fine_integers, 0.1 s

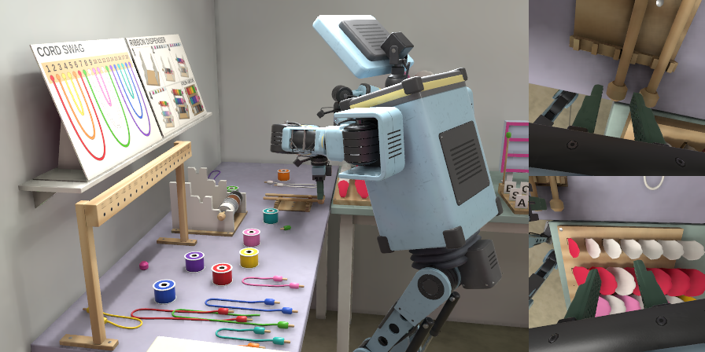R 468 -302 200, -1 -1 -100, 71 -71 0, 42. L 439 -121 50, -4 -2 -100, 51 -86 0, 35. Base. Camera -644 1406 685, 64 -71 -29, -75 -66 -2
46779,-30220,20038,28992,11982,-216,4177,43897,-12099,5012,30182,8323,-767,3487,0,0,0

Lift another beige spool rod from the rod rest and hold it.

46783,-30228,20046,28993,11983,-214,4177,43796,-12298,3413,30183,8303,-754,4487,2,11,1
